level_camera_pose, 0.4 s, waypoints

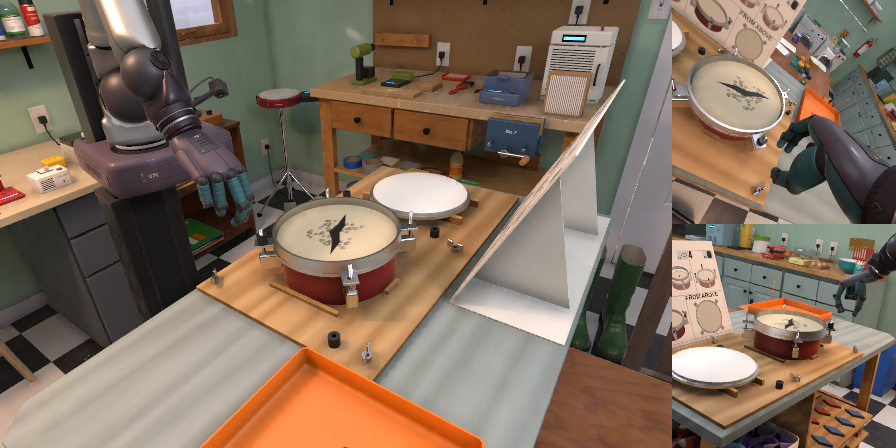R -186 327 617, 0 100 0, 79 0 -62, 30, tips 15 24 124, 24 69 125, 6 69 125, -10 40 66, -21 39 60. Base. Camera 469, -2 50 87, 100 5 0
R453582404500600500579500438030t500500500i500500500m500500500r500500500l500500500 B500500500

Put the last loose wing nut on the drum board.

R460582405500600501541501409030t500499500i500501500m500501500
